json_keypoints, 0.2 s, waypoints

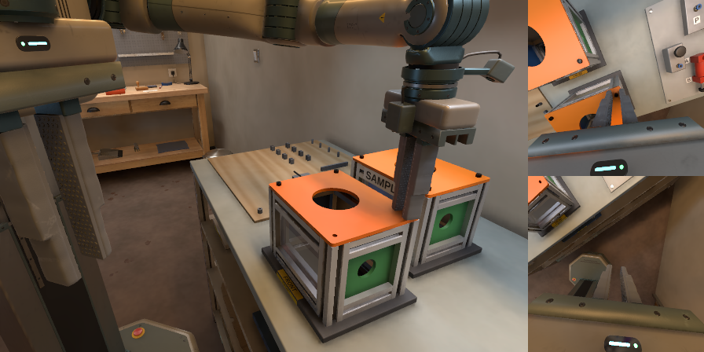R 466 -281 273, 0 0 -100, 0 -100 0, 20. L 743 33 184, 0 0 -100, 47 -88 0, 17. Base. Camera 671 -416 422, -30 86 -41, 95 32 -3
{"right": {"points": [466.3, -281.0, 392.8, 466.3, -261.1, 272.9, 466.3, -300.8, 272.8]}, "left": {"points": [743.5, 33.0, 304.2, 752.0, 16.4, 184.2, 734.4, 49.3, 184.2]}, "base": [0.0, 0.0, 0.000]}

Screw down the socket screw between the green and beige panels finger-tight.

{"right": {"points": [466.3, -281.1, 392.7, 466.3, -261.3, 272.7, 466.3, -301.0, 272.8]}, "left": {"points": [743.0, 32.8, 303.8, 759.6, 23.9, 183.9, 726.9, 41.8, 183.8]}}
